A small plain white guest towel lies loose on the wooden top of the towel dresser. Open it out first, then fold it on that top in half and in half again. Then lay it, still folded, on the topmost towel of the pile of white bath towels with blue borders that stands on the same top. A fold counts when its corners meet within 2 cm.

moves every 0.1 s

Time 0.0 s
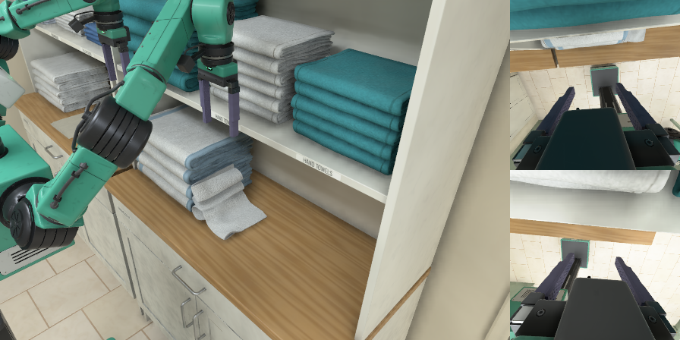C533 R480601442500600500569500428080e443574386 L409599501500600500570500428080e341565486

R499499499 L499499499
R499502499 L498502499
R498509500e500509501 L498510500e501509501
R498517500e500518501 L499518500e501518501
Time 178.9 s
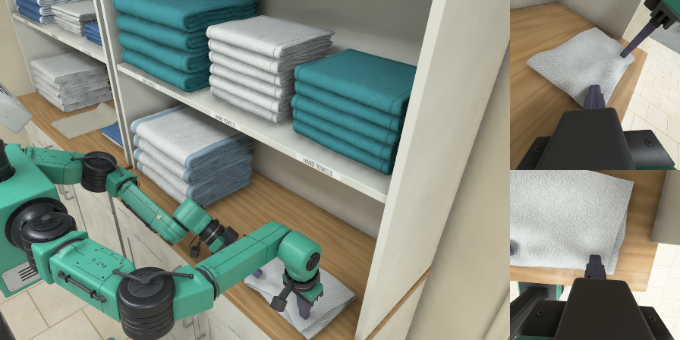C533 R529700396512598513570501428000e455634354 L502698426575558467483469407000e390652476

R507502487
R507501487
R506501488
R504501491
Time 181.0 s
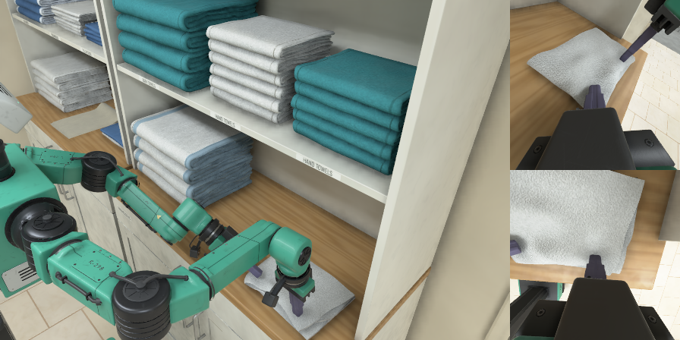C533 R525700398512598512570500429000e454634352 L502698426575558467483469407000e390652476

R508502485
R508502485
R507502486
R507501486
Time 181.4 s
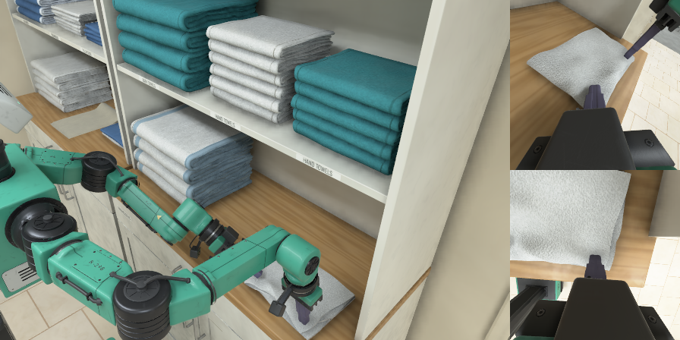C533 R528700393512598513570500429000e454635352 L502698426575558467483469407000e390652476

R507501486
R507499487 L499499501
R504490492 L498491502e502491504
R501481499500500499510 L497482502e501486508
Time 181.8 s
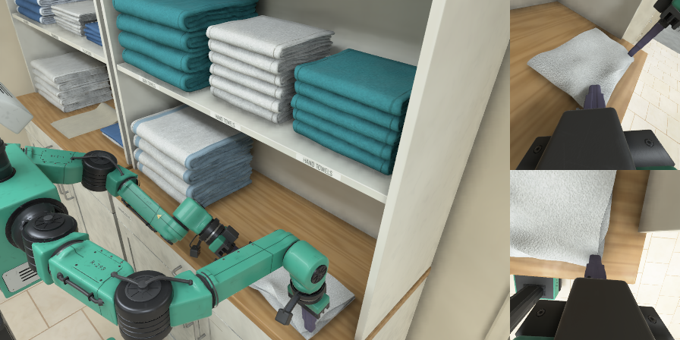C533 R531699389512599512570500428000e454634352 L502697426575558467483469406000e391650477

R499476508 L493477504
R498475516501500498530 L488476505
R497476524502500498500 L483476508
R498476529502500498520 L480477510
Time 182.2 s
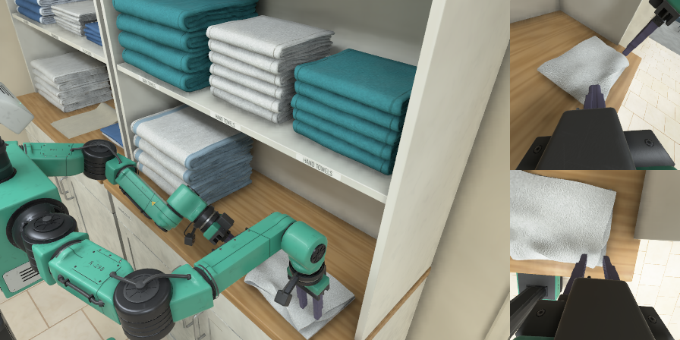C533 R530689395514598514570500428030e455633353 L498687429575558468484469406000e389646485

R498477532502500498500 L478478511
R498478531502500497500 L479480511
R498486519e504495506 L486488507e494495512
Le498494504
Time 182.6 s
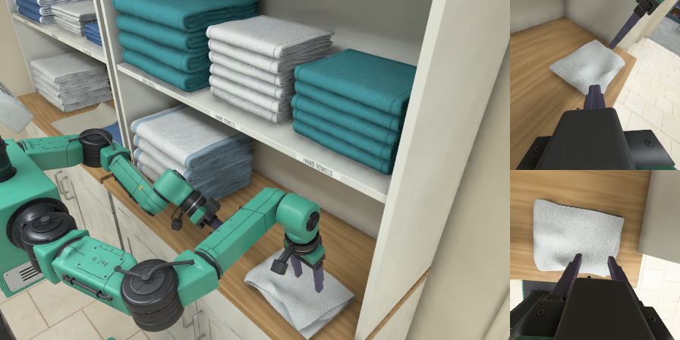C533 R530681406518597516570499428050e457632357 L491680433575558468484469406000e384643494

R499499500501500500500
hold
L499499500
hold
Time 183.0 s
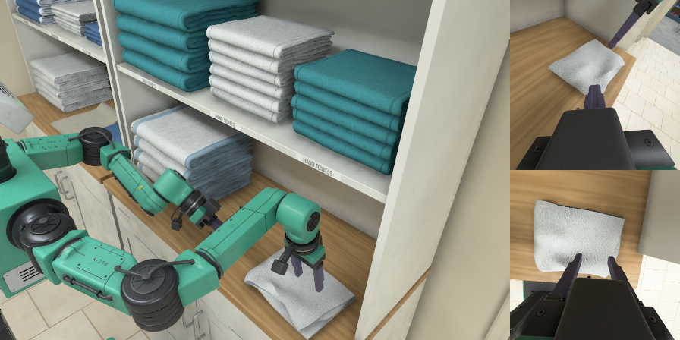C533 R530681406517597517570500428050e457632357 L491680433575558468484469406000e384642494

hold
R498498500 L498499500
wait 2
R498499500
hold
R496500498498495496497
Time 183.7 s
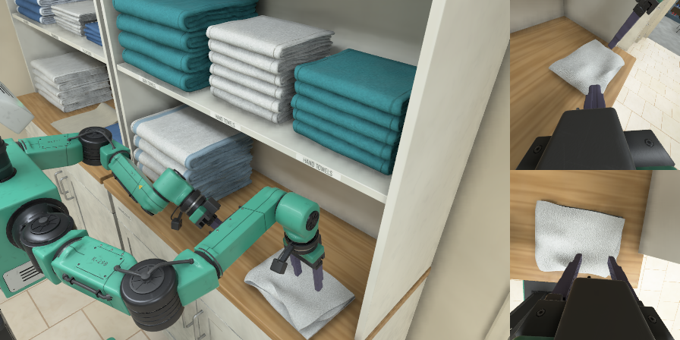C533 R530681407517597517570500428050e457632356 L491680433575558468484469406000e384642494

R493502494495485489500
R490503492493477484497
R489503491492475483500
R489503491491475483497
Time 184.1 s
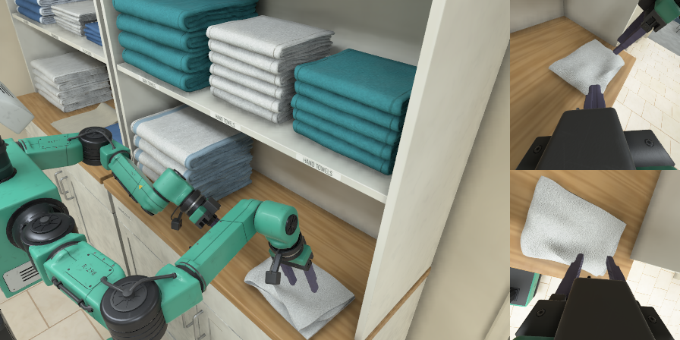C533 R527682404532593515585478452044e450633347 L491680433575558467483469406000e384642494

R489504492491475483500
R488506492492475483500
R488507492492475483500
R487508491492475483500e471501479 Le501499499
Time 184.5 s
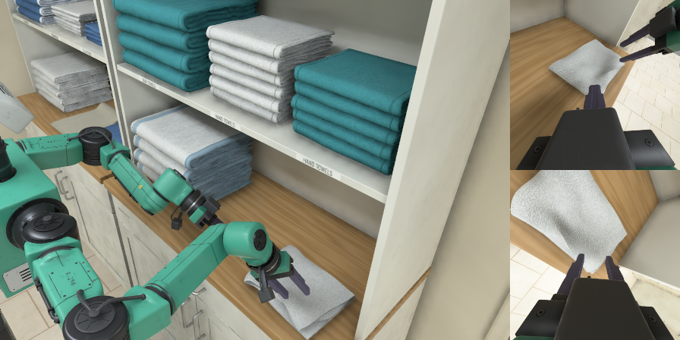C533 R523685400549585518587452489041e439633337 L491680433575558467483469406000e384642494

R486508491492475483500e470501481
R486509492492474483500e470499484
R485510492492474483500
R488508494494480486500
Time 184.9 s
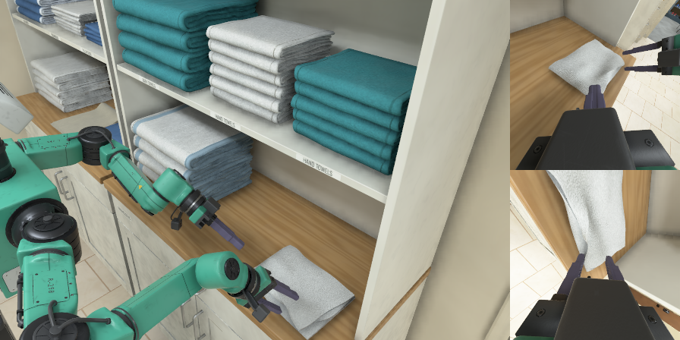C533 R517689396561574530569433527041e426632329 L491680433575558467483469406000e384641494

R493503497
hold
hold
hold
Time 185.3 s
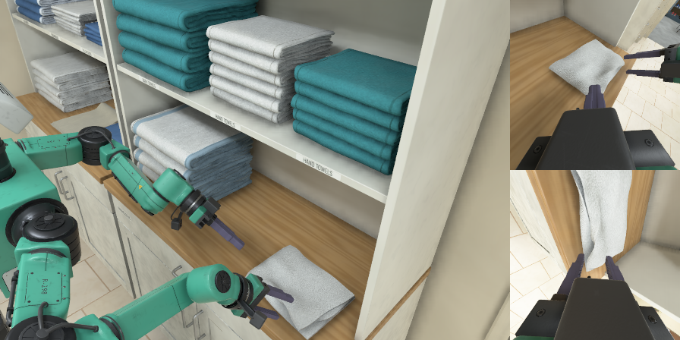C533 R516690396562571533562429534041e423632328 L491680433575558468484469406000e384641494

hold
hold
R500499499
hold
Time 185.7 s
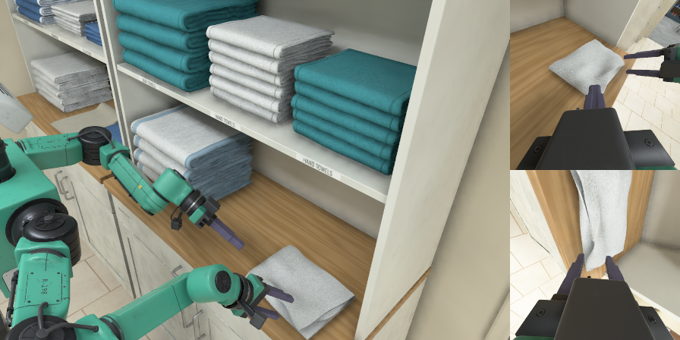C533 R516690395562571533563429533041e423632328 L491680433575558468484469406000e384641494

hold
hold
R502503503
R506507506
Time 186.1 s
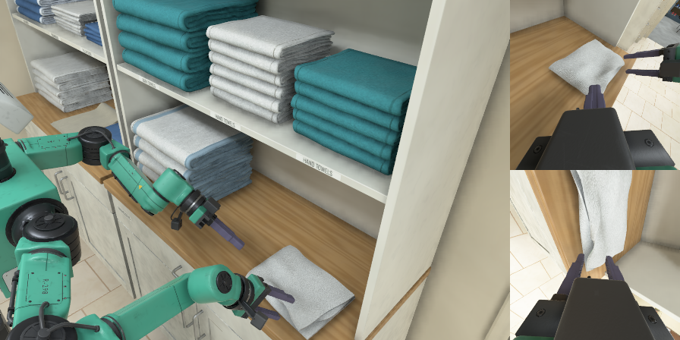C533 R516691396562571533563430533041e424632329 L491680433575558468484469406000e384641494

R508508507
R508505507
R507502506
R507501506
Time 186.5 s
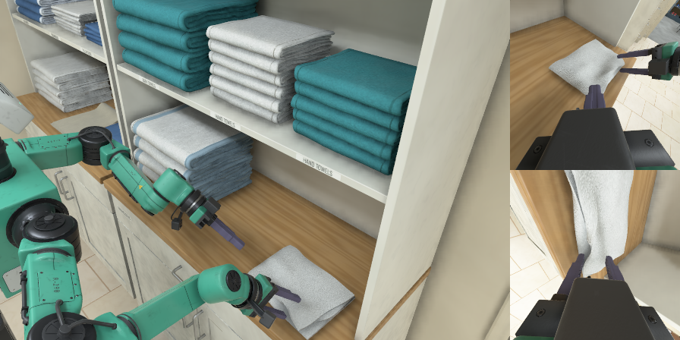C533 R520694399562571533563430533041e429633331 L491680433575558468484469406000e384641494

R508501506
R508500505
R504499503
hold
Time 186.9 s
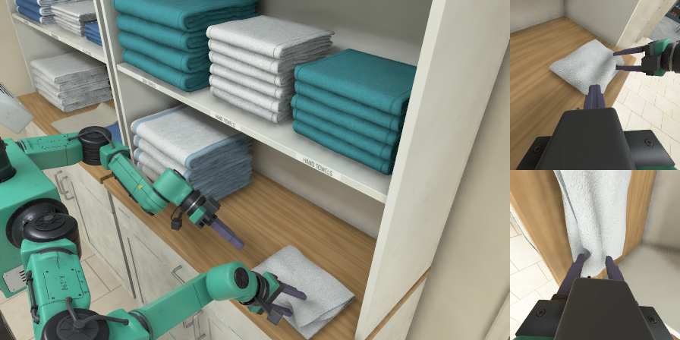C533 R524694401562571533563430533041e433633333 L491680433575558468484469406000e384641494

hold
R499498500500500499486
R499499500
hold
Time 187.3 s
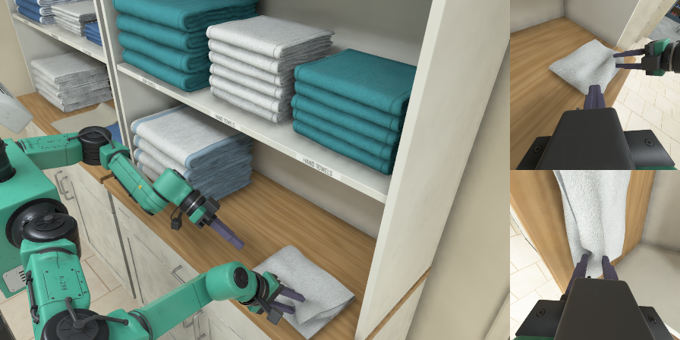C533 R524694401563571533562429533027e433633333 L491680433575558468484469406000e384641494

hold
R499499500500500500486
hold
R499500500
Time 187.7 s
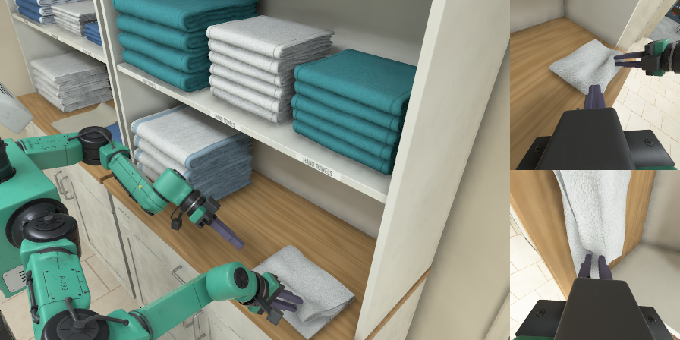C533 R524694401563571533562429533013e433633333 L491680433575558468484469406000e384641494

R499500500500500500494
R500500500500500500494
R500499500500500500495
hold
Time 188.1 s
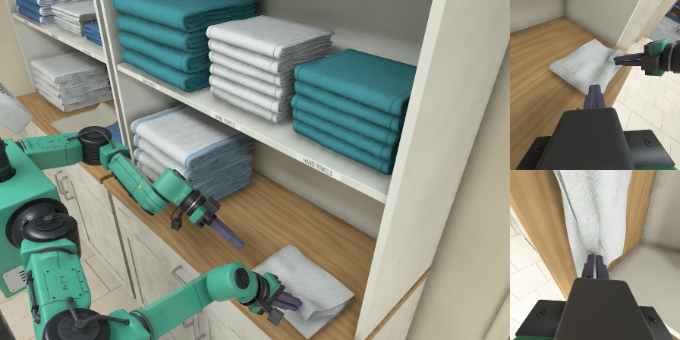C533 R524695401562571533562429533003e433633333 L491680433575558468484469406000e384641494

hold
hold
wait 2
R499500495500498500500
R499501491500496499500
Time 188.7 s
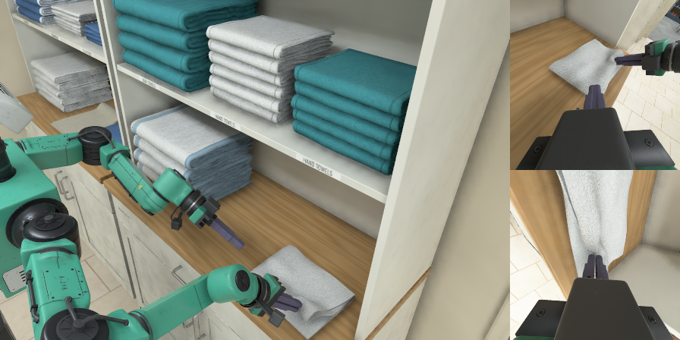C533 R524695399562571534562429535003e433633333 L491680433575558467484469406000e384641494

R499501490501496498500
R499501490501496499500
R499501490501497499500
R499501491500497498500
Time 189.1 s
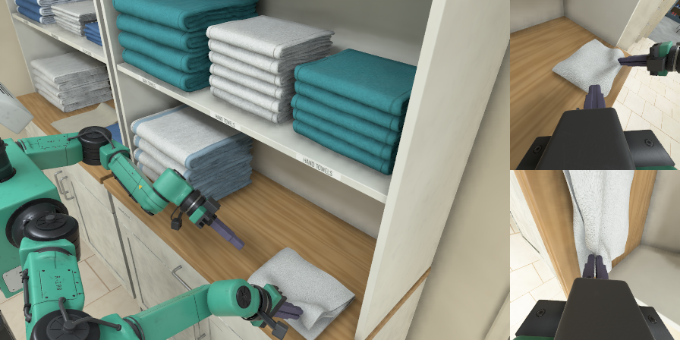C533 R524696395561569538559428537003e430632331 L491680433575558468484469406000e384641494

R498502492500498498500
R498502492501498499500e496501498
R498502493501498499500
R498502493501498498500
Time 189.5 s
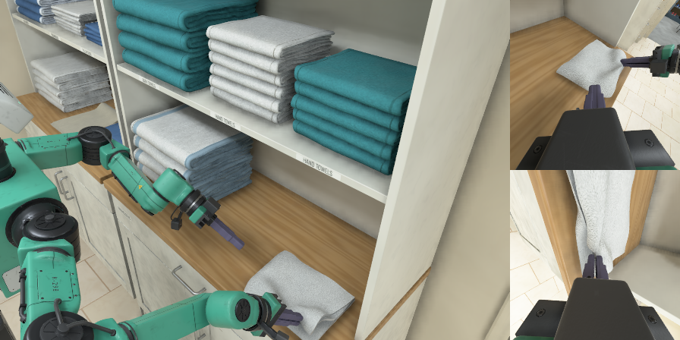C533 R524697392561567541556426538003e428632330 L491680433575558468484469406000e384641494

hold
R499500498
hold
hold
R497500498
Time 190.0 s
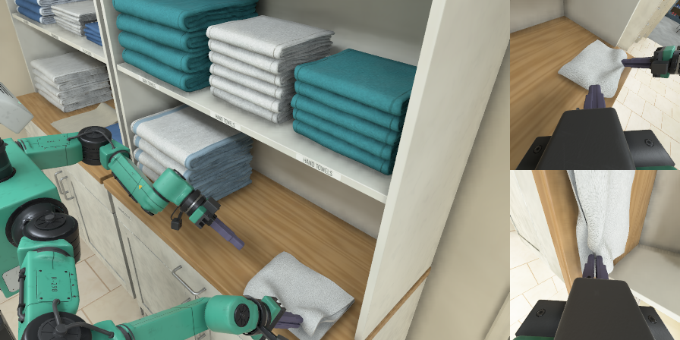C533 R524697392562567542555425537003e427632330 L491680433575558468484469406000e384641494

R495500496500500499500
R494500494501500498500
R494500495501500498510
R495499497501500499509
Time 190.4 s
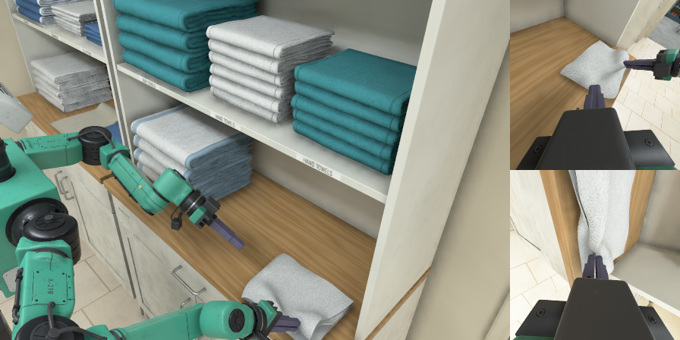C533 R522698390563565543554424537003e424632329 L491680433575558467483469406000e384641494

R497496498500500499521
R498494499
R497494499500500500500
R494495497
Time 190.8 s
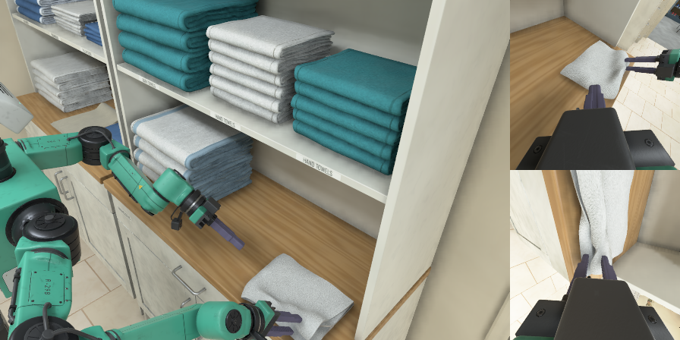C533 R522696389564564543553424536024e423632328 L491680433575558468484469406000e384641494

R491495495
R490493494500501501500
R489491496499502502508
R489489496498503502500
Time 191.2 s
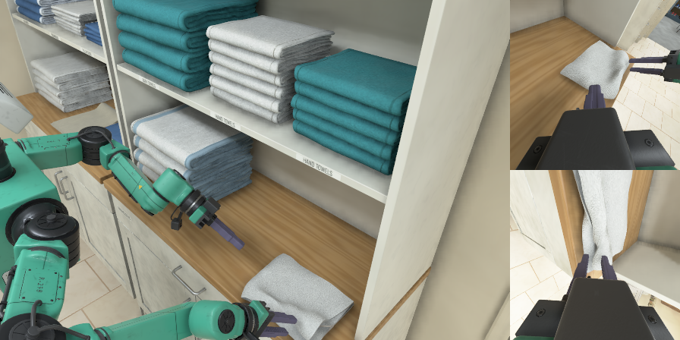C533 R518694386563566541555425536024e419629327 L491680433575558468484469406000e384641494

R490488497498504502516
R491485498498505504500
R492483499498506505500e495494499
R494488500e498498500
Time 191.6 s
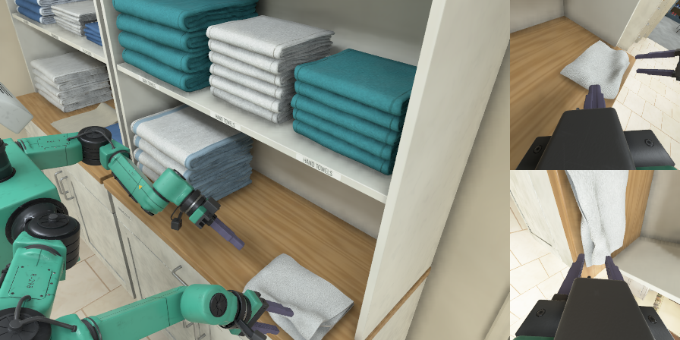C533 R514688385562570535561429534040e416625327 L491680433575558468484469406000e384641494

R497495500
hold
hold
hold
